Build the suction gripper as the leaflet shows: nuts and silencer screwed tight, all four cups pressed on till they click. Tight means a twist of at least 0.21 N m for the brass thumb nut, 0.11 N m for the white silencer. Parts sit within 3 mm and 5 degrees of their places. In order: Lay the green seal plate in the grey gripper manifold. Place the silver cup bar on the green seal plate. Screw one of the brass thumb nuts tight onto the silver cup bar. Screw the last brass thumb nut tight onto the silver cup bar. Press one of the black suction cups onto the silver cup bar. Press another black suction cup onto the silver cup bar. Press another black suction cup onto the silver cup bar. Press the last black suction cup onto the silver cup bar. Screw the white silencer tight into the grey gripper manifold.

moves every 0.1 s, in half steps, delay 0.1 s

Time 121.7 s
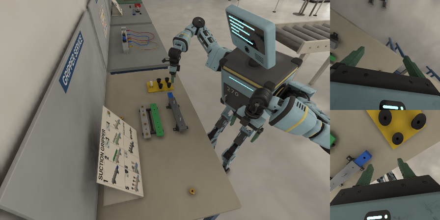C545 R517691518500600500529500596068e557612577 L597666368500600500556501417110e664630328

R471510430499528502500e433516455 L553522450
R470508432499526502500e445486442 L551520447
R472510433500526500500e451466427 L551524447
R471508424498530499500e452460415 L556522445
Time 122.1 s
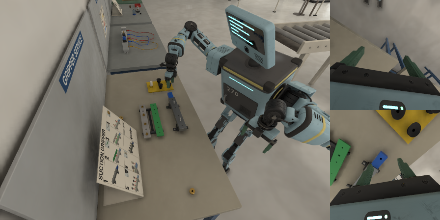C545 R511693503500600501548499588068e544610564 L608671357500600500556500417110e680635328

R463514407498536499500 L565528434
R454516393499542502500 L570532430
R452516384499546502500e446492376 L560528437
R453516380498548501500e446524392 L543520454
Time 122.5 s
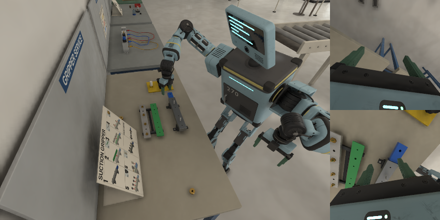C545 R502696483500600501571499571068e532605540 L622677343500600500556500417110e698642331

R451518379498548501500e445552403 L521508477
R451522381498548501500e450566408 L505502495
R454528386499546502500e458572408
R462534403499540502500e468570417
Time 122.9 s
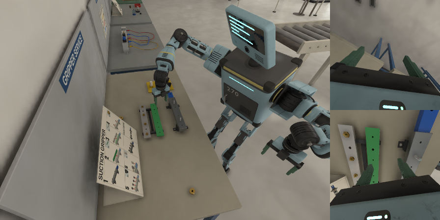C545 R491701455500600500593500538068e521618519 L626679338500600500556500417110e701643333

R473544431499534502500e479564439 Le498500499
R482540460498524501500e487546461
R490524485499512502500
R495506497499504502500
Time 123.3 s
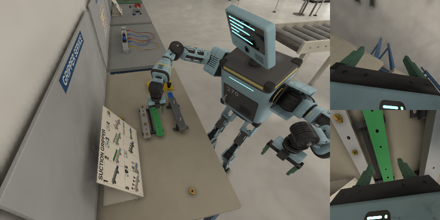C545 R487709444500600500598500520068e518628510 L626679338500600500556500417110e701643333

hold
hold
E504504
E523521
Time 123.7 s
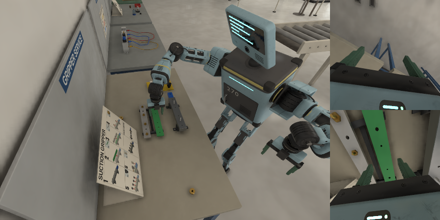C545 R486709444500600500598500520068e518628510 L626679338500600500556500417110e701643333

E551546
E573566
E575567
E553548
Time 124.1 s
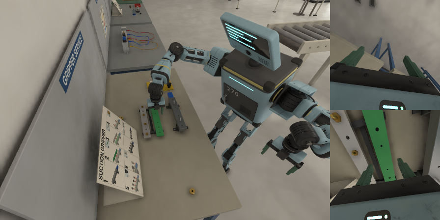C545 R486709444500600500598500520068e518628510 L626679338500600500556500417110e701643333

hold
hold
hold
hold
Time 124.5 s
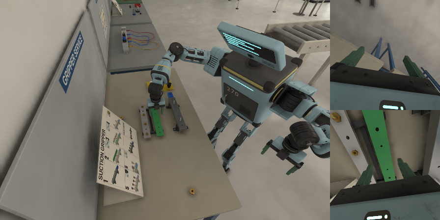C545 R486709445500600500598500520068e518628510 L626679338500600500556500417110e701643333

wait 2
R500514500
R498528499
R498538499
R500536500
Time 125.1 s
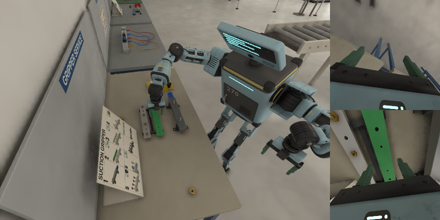C545 R486714444500600500598500520068e517630509 L626679338500600500556500417110e701643333

R502532501
R500526500
R500516500
hold
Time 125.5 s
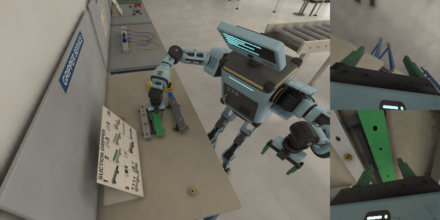C545 R486720445500600500598500520068e517633508 L626679339500600500556500417110e701643333

hold
R500500500500500500460
R500500500500500500460
R500500500500500500460
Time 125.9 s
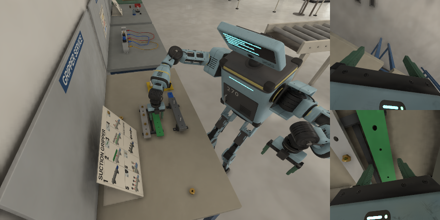C545 R486720444500600500598500520053e517633508 L626679338500600500556500417110e701643333

R500500500500500500460
R500500500500500500490
R500500500500500500490
R500500500500500500490
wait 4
R506472502
R515444503
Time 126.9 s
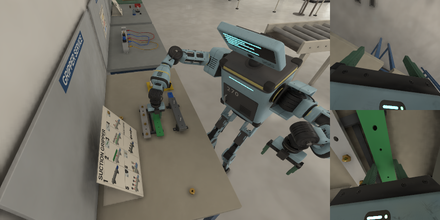C545 R486720445500600500598500520045e517631508 L626679338500600500556500417110e701643333

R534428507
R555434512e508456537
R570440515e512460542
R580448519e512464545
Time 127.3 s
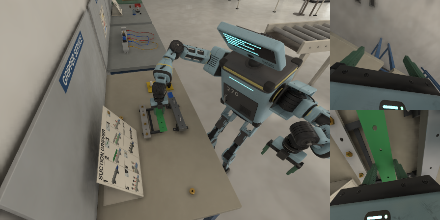C545 R497704447500600500598500520045e519622516 L626679338500600500556500417110e701643332

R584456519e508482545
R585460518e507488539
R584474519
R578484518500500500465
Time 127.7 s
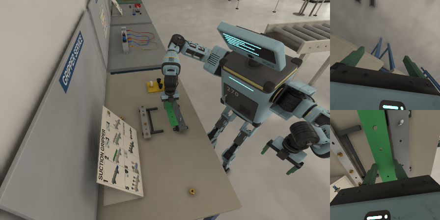C545 R515696451499600500598501520035e521617524 L626679339500600500556500417110e701643333

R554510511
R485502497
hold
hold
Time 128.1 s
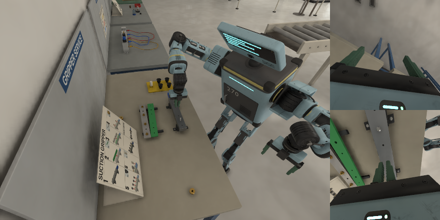C545 R518695451499600500598501519000e522616524 L626679338500600500556500417110e701643333

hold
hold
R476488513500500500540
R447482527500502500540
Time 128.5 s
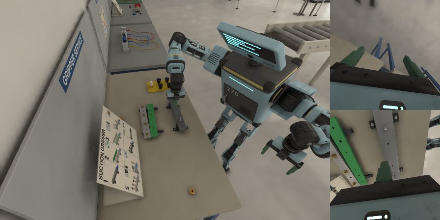C545 R517695451499600500598501520000e522616525 L626679338500600500556500417110e701643333

R421504543500504500540e497524539
R405536553500502500540
R397556557500502500528
R400560557500504500500
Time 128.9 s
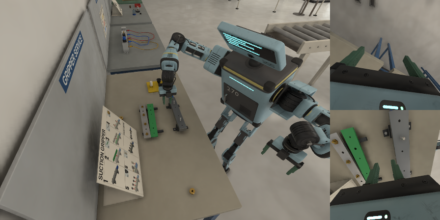C545 R497700463500600500598500518054e521623532 L626679339500600500556500417110e701642333

R406558554
R412552549500502500500
R428542540e493532500
R446530528499502502500e494528501
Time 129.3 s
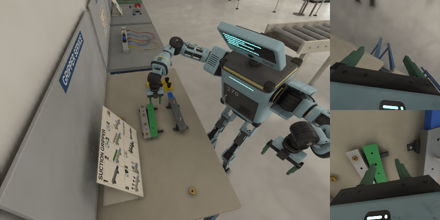C545 R478711473501600500599499516054e519630533 L626679338500600500556500417110e701643333

R471516514
R489504505
R500502500502500501500
hold
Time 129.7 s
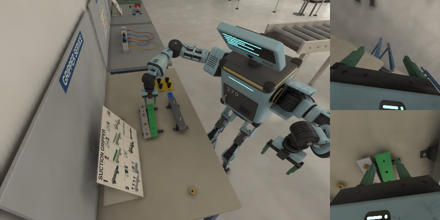C545 R475713475500600500599500515054e519632533 L626679338500600500556500417110e701643333

hold
R500504500
R497510500
R496512499
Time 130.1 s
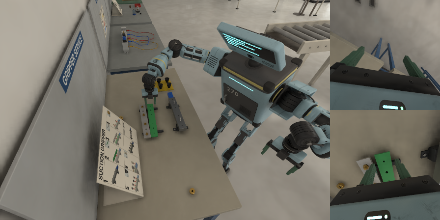C545 R474714475500600500599500515054e519633533 L626679339500600500556500417110e701643332

R497512500
R500510500
R500510500
R500512500
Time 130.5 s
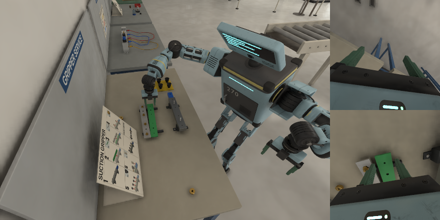C545 R474716475500600500599500515054e518634532 L626679338500600500556500417110e701643332

R500512500
R500512500
R498512499
hold
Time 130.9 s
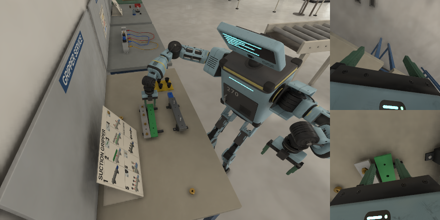C545 R474719475500600500599500515054e518635531 L626679338500600500556500417110e701643332

R501502498
hold
R500500500
R500500500500500500460
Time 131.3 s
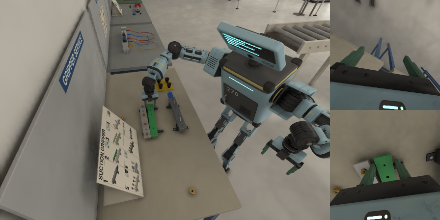C545 R474719475500600500599500515054e518635531 L626679338500600500556500417110e701643332

R500500500498500499460
R500500500498500499460
R504500501498498499490
R510500502500496500490
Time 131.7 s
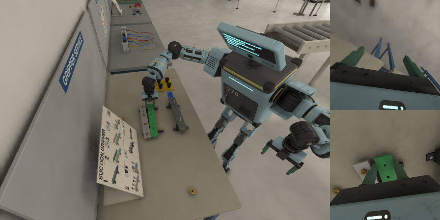C545 R474719475500600500599500515046e518635532 L626679338500600500556500417110e701643332

R515500503500496500490
R517500504498496499500
R515500503498494499500
R510500502
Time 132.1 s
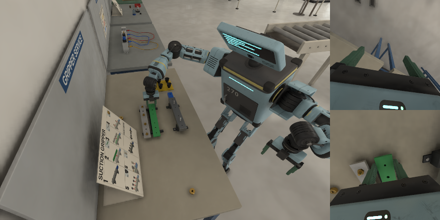C545 R478719476500600500598500519046e519634534 L626679338500600500556500417110e701643332

R506500502
hold
hold
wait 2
R500500500500500500522
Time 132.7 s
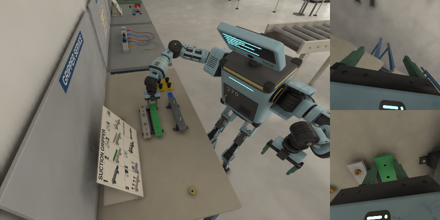C545 R478719476500600500598500520046e519634534 L626679338500600500556500417110e701643332

hold
hold
hold
R503490492
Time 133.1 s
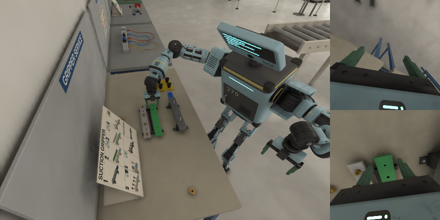C545 R478719476500600500598500520068e519634534 L626679338500600500556500417110e701643332

R505468479
R509456455
R517466424e494486449
R521476403e491490428
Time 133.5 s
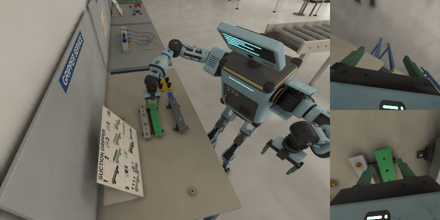C545 R480712467500600499598500520068e518631529 L626679339500600500556500417110e701643333

R523484401e494494425
R520490412
R517492427
R511492449
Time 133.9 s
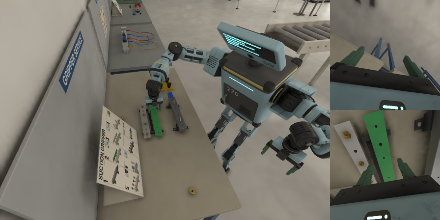C545 R484710449500600500598500520068e517630513 L626679338500600500556500417110e701643332

R504498476
hold
hold
hold
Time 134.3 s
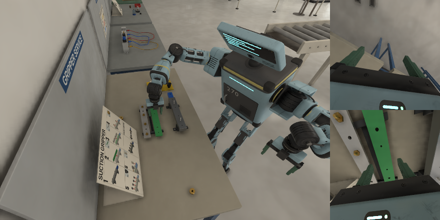C545 R485709445500600500598500520068e517630510 L626679339500600500556500417110e701643332

R498512499
R498528499
R498536499502500501500
R498536499
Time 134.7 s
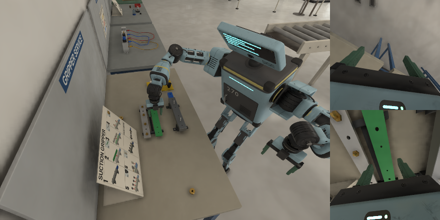C545 R485713445500600500598500520068e517632509 L626679338500600500556500417110e701643333

R501532498
R500526500
R500514500
hold
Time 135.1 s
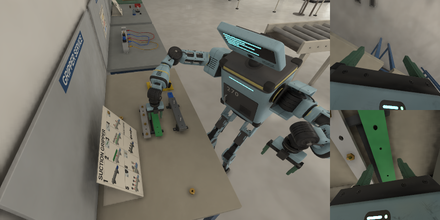C545 R485719444500600500598500520068e517634508 L626679338500600500556500417110e701643333

hold
R500500500499500502460
R500500500500500500460
R500500500500500500460
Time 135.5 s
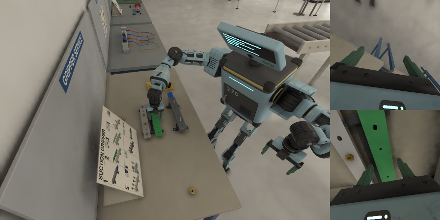C545 R485720444499600500598501520052e517634508 L626679338500600500556500417110e701643333

R500500500500500500460
R500500500500500500490
R500500500500500500490
R500500500500500500490
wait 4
R506472502
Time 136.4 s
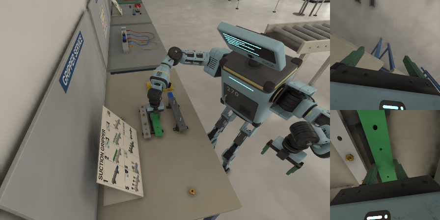C545 R485719444499600500598500520045e517634508 L626679338500600500556500417110e701643333

R517444504e503474524
R537430506e508458535
R559434514e510452538
R573438514e511456540
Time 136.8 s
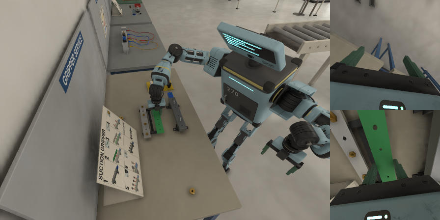C545 R492706446499600500598501520045e518626514 L626679338500600500556500417110e701643332

R583450517e513464538
R586454516
R590466521
R587468519500500497500
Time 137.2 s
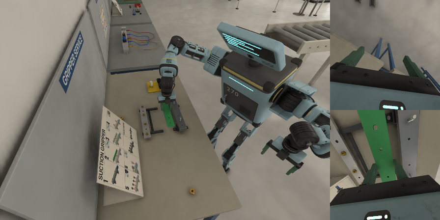C545 R510697449499600500598501520045e521618522 L626679338500600500556500417110e701643332

R582482518
R555508512
R528528505
R510526500
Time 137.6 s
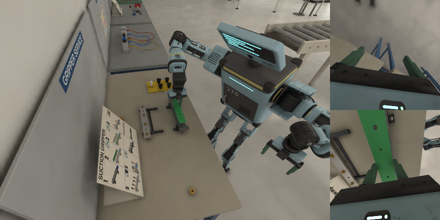C545 R522697452500600500598500520045e522616524 L626679339500600500556500417110e701643332

hold
R500500500
hold
hold
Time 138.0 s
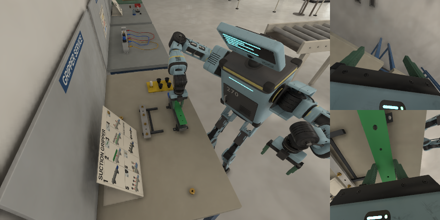C545 R523699452500600500598500520045e522616524 L626679339500600500556500417110e701643332

R498502499
R498504499
R499506502
R499510502e496512499
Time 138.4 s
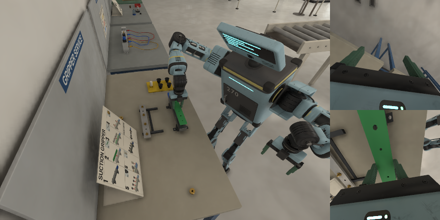C545 R523700452500600500598500520045e522616524 L626679338500600500556500417110e701643332

R500512500
R500510500
R500510500
R500510500
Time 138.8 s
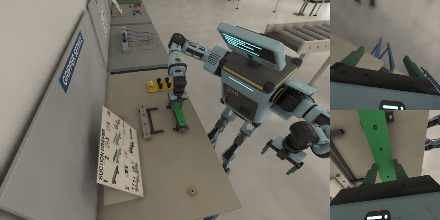C545 R522702452500600500598500520045e521618523 L626679338500600500556500417110e701643332

R501510498
R501510498
R500510500
R500510500
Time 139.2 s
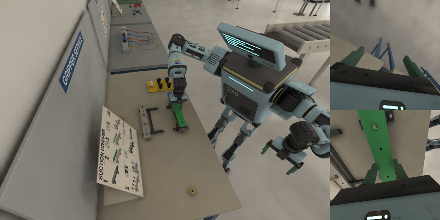C545 R523705452500600500598500520045e521619523 L626679338500600500556500417110e701643332

R500510500
R500510500
R500510500
R500510500
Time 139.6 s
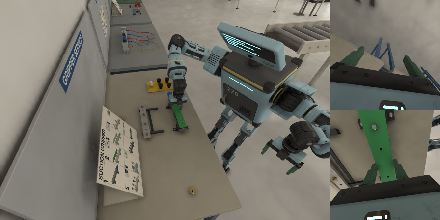C545 R523707452500600500598500520045e520620522 L626679338500600500556500417110e701643332

R500512500
R500512500
R500510500
R500500500
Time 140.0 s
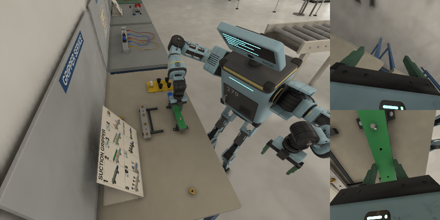C545 R523708452500600500598500520045e520620521 L626679339500600500556500417110e701643332

hold
hold
hold
hold
hold
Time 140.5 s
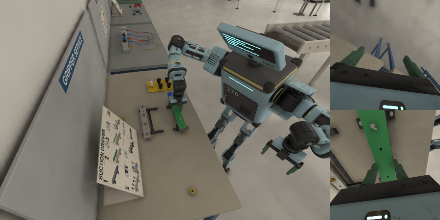C545 R523708452500600500598500520045e520620521 L626679338500600500556500417110e701643332

R499500502500500500515
R499500502500500500513
hold
hold
R500494500
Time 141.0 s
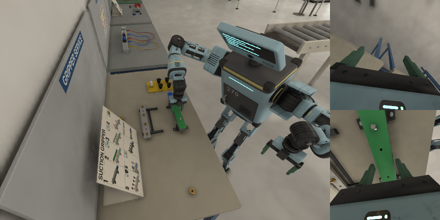C545 R522708452500600500598500520058e520620522 L626679338500600500556500417110e701643332

R500482500
R498466506
R492450521
R485440546500500500508
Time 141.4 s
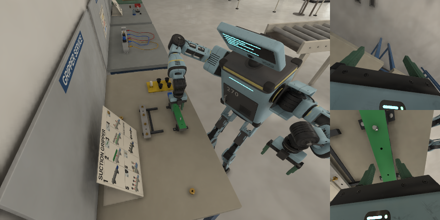C545 R522703453500600500598500520058e522618525 L626679338500600500556500417110e701643332

R479446573
R469458593e525512605
R467468604e530526611
R465476607e534540609
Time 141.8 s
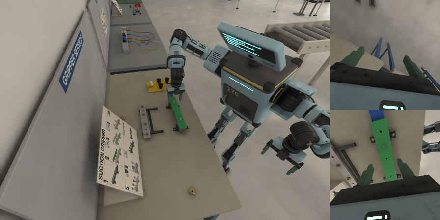C545 R517693469500600499598500520066e527619547 L626679338500600500556500417110e701643333

R465480607
R468482602
R473484588
R478488567
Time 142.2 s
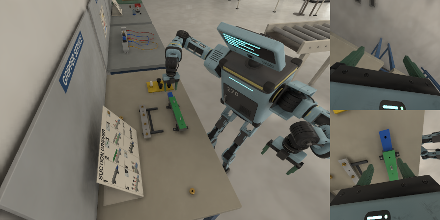C545 R510688491500600499598500520066e536629566 L626679339500600500556500417110e701643332

R488494535
hold
hold
hold
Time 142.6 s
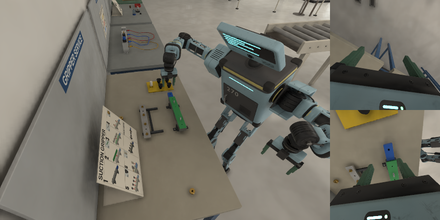C545 R508687498500600499598500520066e538632569 L626679338500600500556500417110e701643332

hold
R499500502
R497500505502502501500
R494498508
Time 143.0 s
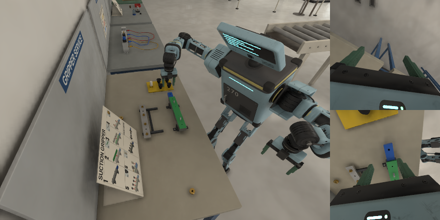C545 R508687498500600500598500519066e538632569 L626679338500600500556500417110e701643332

R492498511500504500500
R489498516499506502500
R486498520499506502500e509506511
R485498521499506502500e512500514
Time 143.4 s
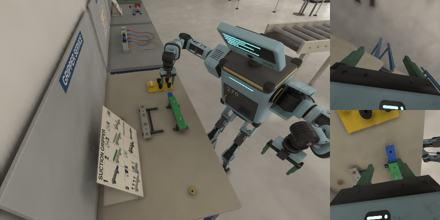C545 R506687501499600500599501516066e539634571 L626679339500600500556500417110e701643332

R484498523499508502500e511506512
R483500527499508502500e512510514
R482500529499508502500e512510514
R482502529499510502500e511514512
